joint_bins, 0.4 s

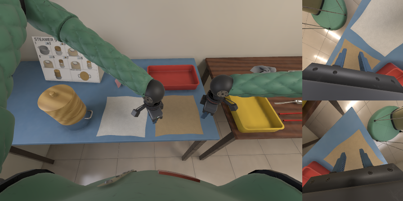R joints 88 66 -117 138 67 -72 10, 478 -277 147, -1 1 -100, -91 41 1, 42. L joints 99 20 -125 134 73 -62 48, 442 -9 159, 0 0 -100, 93 38 0, 37. Torso joints 806. Base. Head 0 55. Camera 135 -4 754, 57 0 -82, 0 -100 0

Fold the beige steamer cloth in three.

126 124 115 132 112 134 87 91 118 106 124 113 121 134 87 86 128 128 128 128 128 128
